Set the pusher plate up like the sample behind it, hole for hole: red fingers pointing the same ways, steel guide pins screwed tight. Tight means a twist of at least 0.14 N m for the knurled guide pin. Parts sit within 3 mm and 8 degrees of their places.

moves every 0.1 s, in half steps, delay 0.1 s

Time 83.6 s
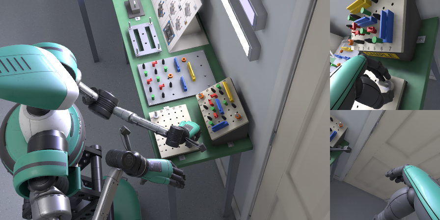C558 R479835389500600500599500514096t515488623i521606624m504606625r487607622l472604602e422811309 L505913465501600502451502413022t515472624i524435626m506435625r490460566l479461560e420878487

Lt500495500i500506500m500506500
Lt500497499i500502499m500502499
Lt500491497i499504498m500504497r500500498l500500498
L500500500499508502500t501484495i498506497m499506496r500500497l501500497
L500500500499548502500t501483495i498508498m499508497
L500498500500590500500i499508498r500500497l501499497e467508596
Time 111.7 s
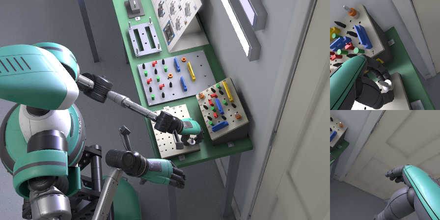C558 R479835389500600500599500514096t515488623i521606624m504606625r487607622l472604602e422811309 L505914465501600500412501452022t515472624i524434625m507435625r490460566l478461560e414879507

L501498498503404500500t500499500i500504500m500502500
L500498497503452500500t501501500i500504500m500499500
Li500504500m500500499
L497498500502502501500t501493498i499501499m499505498r500500499
L497500500502528501500t501487497i499504498m499508497r500500497l501500497
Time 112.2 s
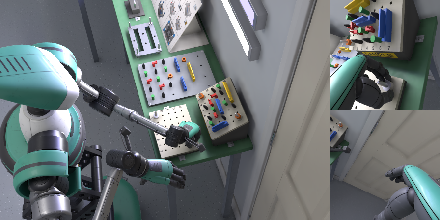C558 R479835389500600500599500514096t515488623i521606624m504606625r487607622l472604602e422811309 L505914465501600501449502414020t515472624i524438626m507436626r490460566l478461560e421877490

L499500502502572501500t500491498i499502499m500506499e476506575
L499500502500606500500t500491498i499505499m500505498r500500497e461506601
L499500502500618500500t500490497m500506498r500500497l501499497
L499500502497620500500t500488496i499506498m500507497r500500497
L499500502497622500500t500486496i499507498r500500497
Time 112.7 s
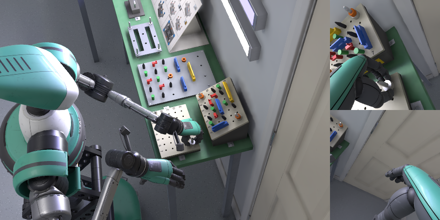C558 R479835389500600500599500514096t515488623i521606624m504606625r487607622l472604602e422811309 L505914465501600502405502470017t516470624i523438625m506438625r490460562l479461556e415878507

L499500502497620500500t499485496m500508497r500500497l500500498
L499500502498618499500t499484496i499508498m500509497l500500498
L499500502497614500500t499484495r500499497l500500498
L500500503497610500500l500499498
L500500503497610500500
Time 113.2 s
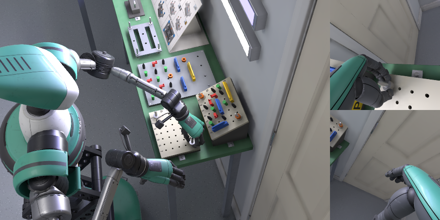C558 R479835389500600500599500514096t515488623i521606624m504606625r487607622l472604602e422811309 L505914465501600501425500566016t515469624i524438625m507437626r490460558l479460552e416867527

L500500503497614500500
L502502501499620502500t500485495m499510496r499499499l500499499
L502502501499622502500
L502500501499618502500
L500500500499610502500r500498499
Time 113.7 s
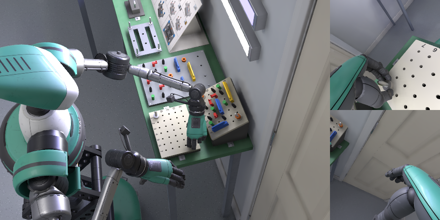C558 R479835389500600500599500514096t515488623i521606624m504606625r487607622l472604602e422811309 L505914465500600499517501599016t515469624i524438625m506438625r490458556l478458551e433858518

L501500498500602500500t500486496i499507498m500508497r500499500
L500500500502572501500t500494499i499503499m500504499
L500500500502536501500t499500500i500499500m500499500r500501500
L500500500502512501500t499501500r500501500
Lt499501500i500498500m500498500
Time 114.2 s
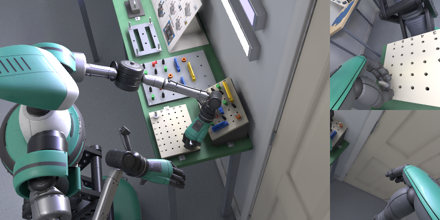C558 R479835389500600500599500514096t515488623i521606624m504606625r487607622l472604602e422811309 L505914465499600499571501571018t516470624i524437626m506437626r490458556l478458551e448847497

Lt500502500i500498500m500498500
Lt500504500i500496500m500496500
Lt500507500i500493500m500492500r500501504l501502502
Lt500505500m500494500l501502505
L500498500500494500500r500501507l500501504
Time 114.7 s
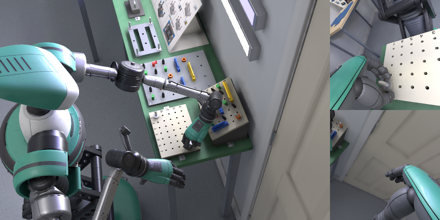C558 R479835389500600500599500514096t515488623i521606624m504606625r487607622l472604602e422811309 L505914465499600499571501570030t515476624i524431626m506430626r490459558l479460552e448846496

L500496500500464500500l500501503e478522559
L499492502500430500500r500500504l500500503
L496492505500406500500r500500502l500500503
L498494503498390499500r500500502l500500503
L497498500498382499500
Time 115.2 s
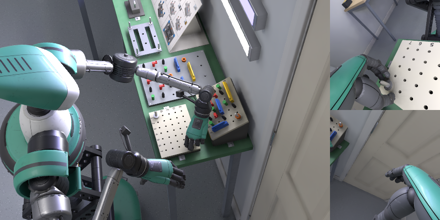C558 R479835389500600500599500514096t515488623i521606624m504606625r487607622l472604602e422811309 L505913466500600500529500596034t515478624i524429626m506429626r490460565l478460558e441853511

L497498500498380499500r500500501
L497498498498384499500l501500501
L498498499498388499500
L500498497498392499500e446530514
L500498497500392497500
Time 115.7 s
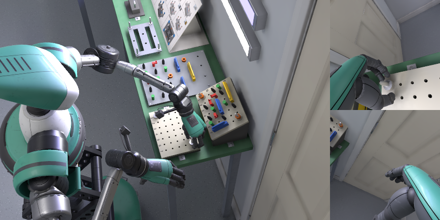C558 R479835389500600500599500514096t515488623i521606624m504606625r487607622l472604602e422811309 L505913466500600500434500575034t515478624i524429626m506429626r490460566l479461559e421861529

L501500496500390497500
L500502497501384498500
L501502498501380498500
L501504498501378498500
L503504500503376500500
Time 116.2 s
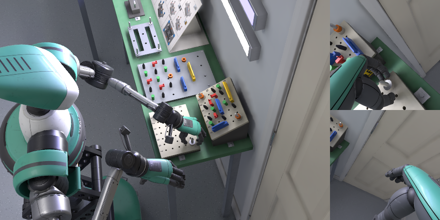C558 R479835389500600500599500514096t515488623i521606624m504606625r487607622l472604602e422811309 L505913465501600500401501486034t515478624i524429626m506429626r490460566l479461559e414873519

L501502498503376500500e537516379
L501500498503380500500
L500498497504416501500
L497498498504462501500
L499500502
